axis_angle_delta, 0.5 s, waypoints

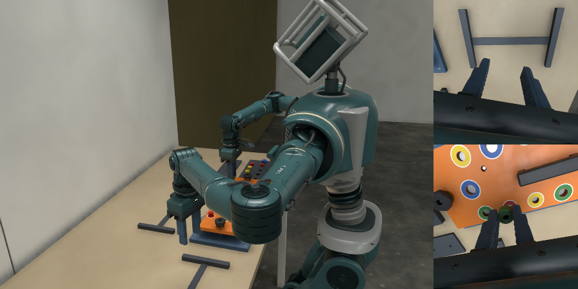R 391 -104 121, -1 -1 -100, -7 100 0, 21. L 304 366 167, 0 0 -100, 12 99 0, 47. Base. Camera -129 1049 699, 42 -84 -34, -90 -44 -4

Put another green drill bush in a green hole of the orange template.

right position: 0.3 10.0 -2.2; rotation: 0.13 0.07 0.99 2.3; gripper: 0.9
left position: 0.0 0.0 0.0; rotation: -0.96 -0.27 0.02 0.1
base: 0.0 0.0 0.0
